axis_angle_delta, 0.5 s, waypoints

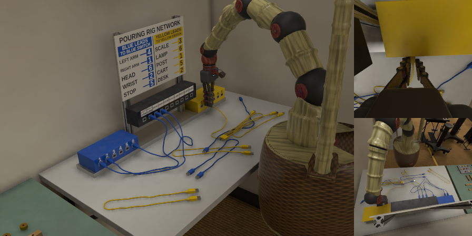R 573 -450 66, 0 0 -100, -27 -96 0, 14. Base. Camera -66 1212 864, 40 -80 -44, -90 -42 -6

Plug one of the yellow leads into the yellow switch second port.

position: 1.0 -0.3 0.1; rotation: -0.27 -0.96 0.02 1.4; gripper: 0.8
base: 0.0 0.0 0.0
